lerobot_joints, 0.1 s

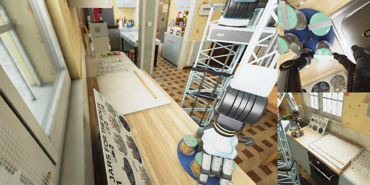R joints -3 65 -6 89 12 27 -23, 776 -20 108, 0 0 -100, 98 22 0, 58, tips 0 -42 175, 30 95 176, 0 39 177, -30 94 176. Torso joints 873. Camera 1113 -154 589, -75 -34 -57, -43 90 2
{"j1.pos": -2.7, "j2.pos": 64.9, "j3.pos": -6.1, "j4.pos": 88.5, "j5.pos": 12.1, "j6.pos": 27.2, "j7.pos": -23.2, "grip.pos": 38, "thumb_x.pos": 0.0, "thumb_y.pos": -42.0, "thumb_z.pos": 175.2, "index_x.pos": 30.3, "index_y.pos": 95.3, "index_z.pos": 175.5, "middle_x.pos": 0.0, "middle_y.pos": 39.1, "middle_z.pos": 177.4, "ring_x.pos": -30.3, "ring_y.pos": 94.0, "ring_z.pos": 176.0, "t1.pos": 872.8}

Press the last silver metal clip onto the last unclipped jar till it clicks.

{"j1.pos": -2.7, "j2.pos": 65.5, "j3.pos": -6.0, "j4.pos": 88.2, "j5.pos": 12.1, "j6.pos": 26.9, "j7.pos": -23.2, "grip.pos": 28, "thumb_x.pos": 0.0, "thumb_y.pos": -28.6, "thumb_z.pos": 172.7, "index_x.pos": 30.3, "index_y.pos": 95.3, "index_z.pos": 175.4, "middle_x.pos": 0.0, "middle_y.pos": 18.3, "middle_z.pos": 172.6, "ring_x.pos": -30.3, "ring_y.pos": 94.4, "ring_z.pos": 175.8, "t1.pos": 872.9}
